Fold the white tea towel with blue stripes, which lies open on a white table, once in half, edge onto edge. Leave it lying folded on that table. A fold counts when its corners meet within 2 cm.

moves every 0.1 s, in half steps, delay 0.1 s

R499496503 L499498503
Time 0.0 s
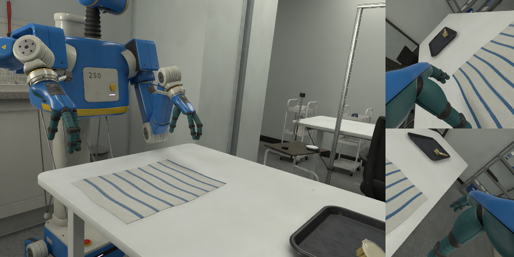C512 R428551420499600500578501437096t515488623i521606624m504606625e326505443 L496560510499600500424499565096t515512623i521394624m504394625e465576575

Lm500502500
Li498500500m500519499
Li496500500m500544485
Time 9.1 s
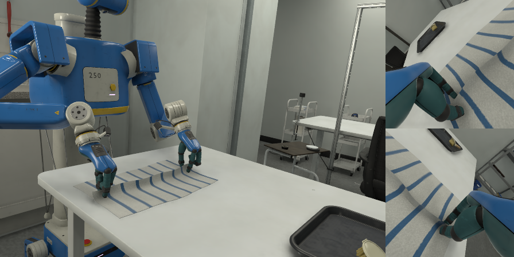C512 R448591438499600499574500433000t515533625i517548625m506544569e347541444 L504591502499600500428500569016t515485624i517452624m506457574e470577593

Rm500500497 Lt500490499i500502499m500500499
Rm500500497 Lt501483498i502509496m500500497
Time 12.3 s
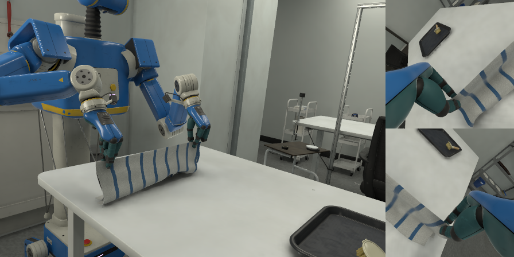C512 R453571432490599508574513434000t515533625i517548624m506545563e359531437 L510570498490599508428487568000t515471624i518457623m506455563e482567575

R549552454510500513500 L554552458512500512500e539462476
R552552454510500513500 L556550457510500513500
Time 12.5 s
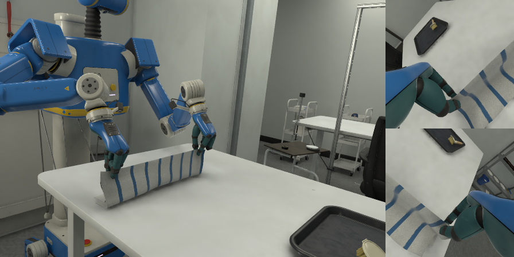C512 R458576428486598512573518434000t515533625i517548624m506545563e365533437 L515575493487598512429482568000t515471624i518457623m506455563e486563573

R547550457509500511500 L550548460509500511500
R537542461508500509500 L543544467508500509500
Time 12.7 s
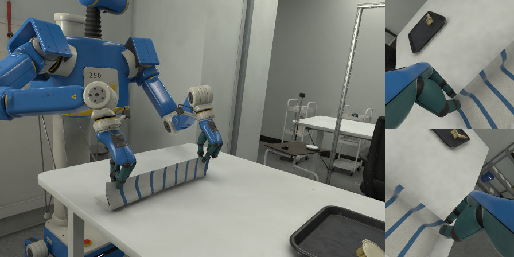C512 R463581423482597516572524435000t515533625i517548624m506545563e372535437 L520580489482597516430476567000t515471624i518457623m506455563e488560569

R525532468504500507500 L529534475506500506500
R516522476503500505500 L522524482504500502500e512478481
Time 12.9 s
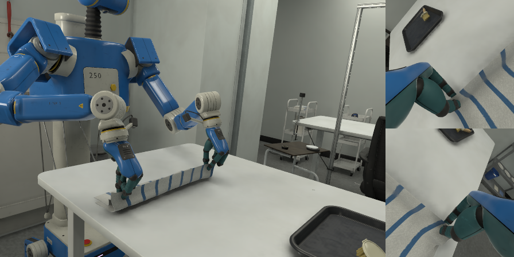C512 R466585420479596519571528436000t515533625i517548624m506545563e377535438 L523584485479596519431472566000t515471624i518457623m506455563e489558566

R509514485 L514514489501500502500e513484490
hold
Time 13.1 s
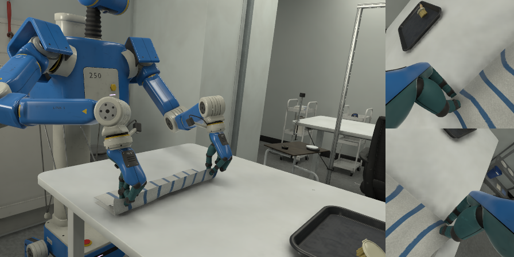C512 R468587418477595520571530436000t515533625i517548624m506545563e379535438 L525586483478596520431471566000t515471624i518457623m506455563e490556565

hold
hold
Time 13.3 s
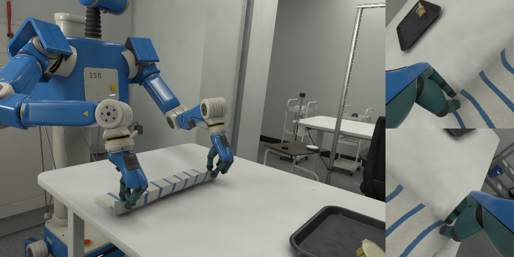C512 R468588418477595520571530436000t515533625i517548624m506545563e379536438 L525587483478595520431470566000t515471624i518457623m506455563e491556565

Rt501515495i502487494 Li501508496
R497498499t501512497i501493497m500499503 Lt501490498i500502499m500500503
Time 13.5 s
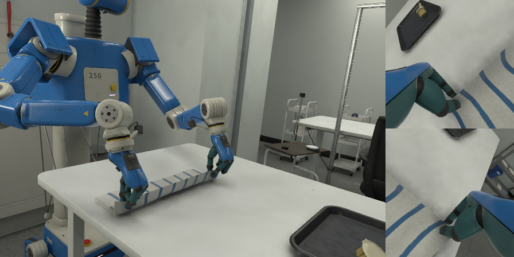C512 R468588418477595520571530436000t516533625i518548625m506545563e379536438 L525587483478596520431471566000t515471624i519457623m506455563e491556565

R497496499t500497499i497514502m500499506 L502498503t500502500i497482503m500501506
R498494501t499500500i497512501m500499510 L502496503t499497501m500503509
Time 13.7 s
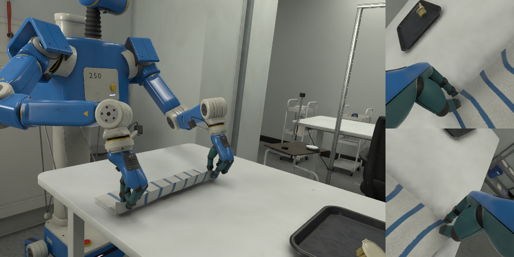C512 R468587417477595520571530436000t516534624i518550625m506544565e379536438 L526587483478596520431471566000t516469623i519452624m506456566e491556565

R500484500497500499500t499486500i497524501m500500506 L501484502499500498500t499511501i496473501m500501508
R501468502495500496500t500479500i499521499 L500468500497500495500t500517501i498478500m500500503
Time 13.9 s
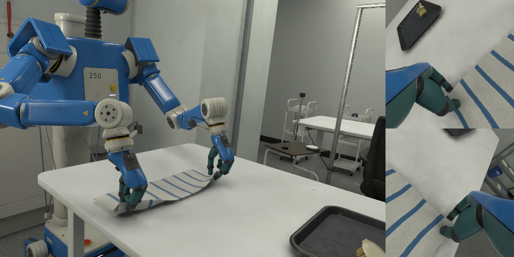C512 R468587417477595519571530436007t515531624i516562626m506544571e379535438 L526586483478596520431471566008t515471624i516438626m506458572e491556565

R498444501493502493500t500482500i499519499m500500502 L500446504493500493500t500516500i499482500m500499502
R489424502491502489500 L497428511491500489500m500499502
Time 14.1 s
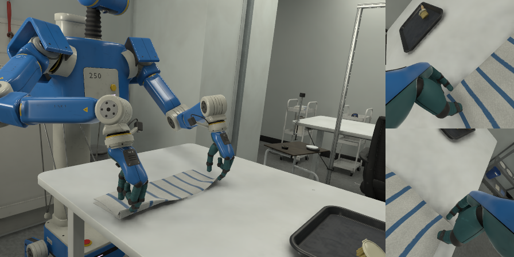C512 R468583417479596517571527435028t515517624i515576625m506544572e378534437 L526582483481596518430474567028t515483625i515424626m506457572e491555565

R476410510488500488500m500499502 L491414527488500488500i500496500
R460408519487500487500 L483412538486500485500
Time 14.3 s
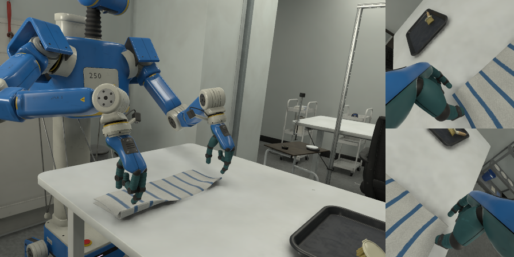C512 R467575417483598514572522434034t515514624i515580625m506544573e374531436 L526574484485598514429479567033t515486624i515420626m506456574e492555567

R443416530485500483500m500500501 L473418556485500483500
R431428533485500483500e408468495 L466432567485500483500
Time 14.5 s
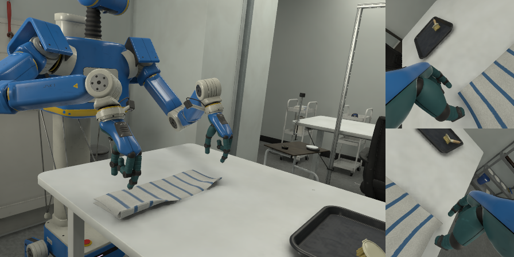C512 R462566419489599509573514433034t515513624i515580625m506543574e367529435 L524566489490599509428487568034t515487624i515420626m506456574e493557571

R427452530486500485500 L465454570487500487500
R435470523488500488500 L471472564488500488500
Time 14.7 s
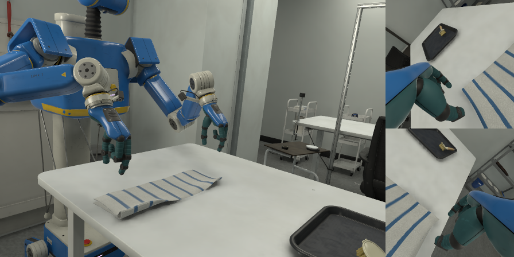C512 R455561422494600504574507433034t515513624i515580625m506544574e357526435 L520561496496600504428494569034t515487624i515420626m506456574e492560577

R452490517493500493500 L480488547493500493500
R472498512495500496500 L488496533495500496500
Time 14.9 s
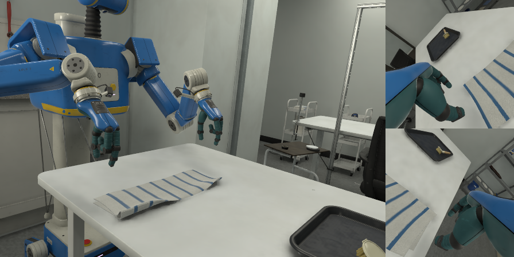C512 R450560423498600501574502433034t515513624i515580625m506544574e350524436 L518560501499600501428499569034t515487624i515420626m506456574e491563582

R485500507 L494500518
R495500503499500498500 L498500508499500498500
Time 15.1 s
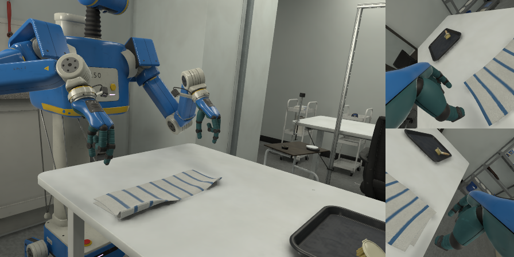C512 R448560424498600499574501433034t515513624i515580625m506544574e348524436 L517560502500600500428500569034t515487624i515420626m506456574e490564584

hold
hold
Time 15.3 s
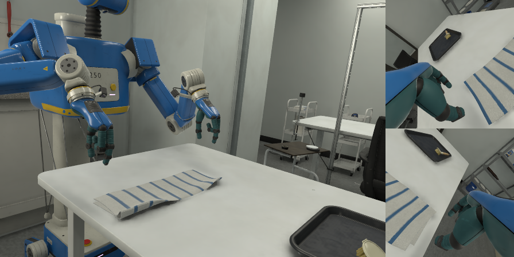C512 R448560424499600500574500433034t515513624i515580625m506544574e347524437 L517560503500600500428500569034t515487624i515420626m506456574e490564584

hold
R508510502505500509500 L501512495507500507500
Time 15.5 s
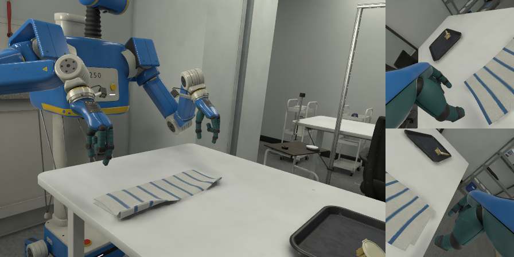C512 R448560424499600500574500432034t515513624i515580625m506544574e347524437 L517560503500600500428500569034t515487624i515420626m506456574e490564584

R516528504511500514500 L501528486514500515500
R525552503519500519500 L502548473518500522500
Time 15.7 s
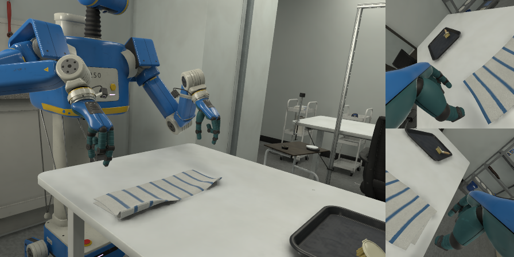C512 R449563424495600503574506433034t515513624i515580625m506544574e351525436 L517563502496600504428494569034t515487624i515420626m506456574e490563582

R530570503521500522500 L504560465519500524500
R534580503521500522500 L504574460521500522500
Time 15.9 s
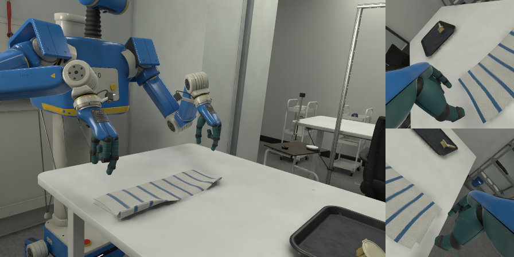C512 R452569424487599510573516433034t515513624i515580625m506544574e357528436 L517568498488599511428484568034t515487624i515420626m506456574e490562578

R535578504520500521500 L501578460520500521500
R534566498515500517500 L506568464514500515500
